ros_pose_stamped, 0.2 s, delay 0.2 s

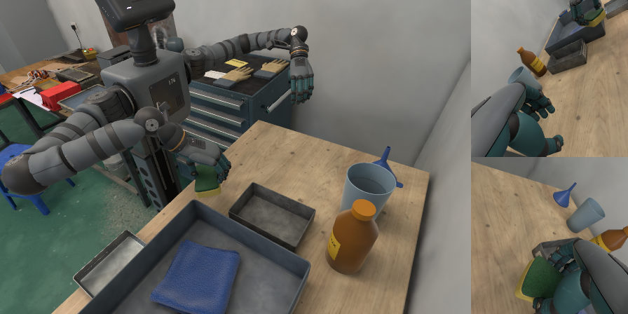R 373 -130 139, -1 0 -100, 73 68 0, 49, tips 16 13 124, 21 77 126, 4 77 125, -13 74 122, -28 73 109. L 419 300 172, 10 -18 -98, -50 84 -21, 36, tips 15 -21 124, 21 -73 126, 4 -72 126, -13 -73 121, -28 -75 109. Camera 741 -482 628, -46 60 -65, 82 57 -6
right_pose: {position: {x: 0.3728, y: -0.1300, z: 0.1389}, orientation: {x: -0.400, y: -0.916, z: 0.001, w: 0.002}}
right_gripper: {position: 0.0486}
right_thumb: {thumb_x: 0.0159, thumb_y: 0.0133, thumb_z: 0.1244}
right_index: {index_x: 0.0212, index_y: 0.0767, index_z: 0.1256}
right_middle: {middle_x: 0.0039, middle_y: 0.0771, middle_z: 0.1249}
right_ring: {ring_x: -0.0128, ring_y: 0.0735, ring_z: 0.1216}
right_little: {little_x: -0.0278, little_y: 0.0728, little_z: 0.1091}
left_pose: {position: {x: 0.4190, y: 0.3001, z: 0.1722}, orientation: {x: -0.264, y: 0.959, z: -0.101, w: 0.027}}
left_gripper: {position: 0.0364}
left_thumb: {thumb_x: 0.0149, thumb_y: -0.0211, thumb_z: 0.1242}
left_index: {index_x: 0.0210, index_y: -0.0726, index_z: 0.1256}
left_middle: {middle_x: 0.0041, middle_y: -0.0724, middle_z: 0.1256}
left_ring: {ring_x: -0.0125, ring_y: -0.0728, ring_z: 0.1213}
left_little: {little_x: -0.0278, little_y: -0.0749, little_z: 0.1090}

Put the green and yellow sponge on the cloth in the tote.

right_pose: {position: {x: 0.3972, y: -0.1703, z: 0.1409}, orientation: {x: -0.468, y: -0.884, z: 0.001, w: -0.001}}
right_gripper: {position: 0.0340}
right_thumb: {thumb_x: 0.0149, thumb_y: 0.0185, thumb_z: 0.1246}
right_index: {index_x: 0.0212, index_y: 0.0742, index_z: 0.1252}
right_middle: {middle_x: 0.0039, middle_y: 0.0756, middle_z: 0.1243}
right_ring: {ring_x: -0.0126, ring_y: 0.0717, ring_z: 0.1212}
right_little: {little_x: -0.0277, little_y: 0.0731, little_z: 0.1091}
left_pose: {position: {x: 0.4189, y: 0.3001, z: 0.1720}, orientation: {x: -0.264, y: 0.959, z: -0.101, w: 0.027}}
left_gripper: {position: 0.0369}
left_thumb: {thumb_x: 0.0149, thumb_y: -0.0203, thumb_z: 0.1243}
left_index: {index_x: 0.0211, index_y: -0.0725, index_z: 0.1256}
left_middle: {middle_x: 0.0041, middle_y: -0.0723, middle_z: 0.1256}
left_ring: {ring_x: -0.0130, ring_y: -0.0724, ring_z: 0.1219}
left_little: {little_x: -0.0277, little_y: -0.0744, little_z: 0.1089}
